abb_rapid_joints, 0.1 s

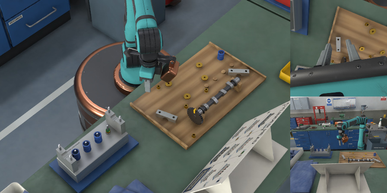R joints 57 -4 97 0 87 -69, 360 -470 173, -1 0 -100, -21 98 0, 38. Camera 888 -1549 1533, -29 57 -77, 90 43 -2
MoveAbsJ [57.4,-3.8,97.2,-0.4,86.6,-69.5], vmax, fine, tool0;
g_MoveTo 38.0;

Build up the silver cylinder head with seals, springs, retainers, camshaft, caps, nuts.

MoveAbsJ [50.9,-7.9,102.7,0.1,85.1,-63.6], vmax, fine, tool0;
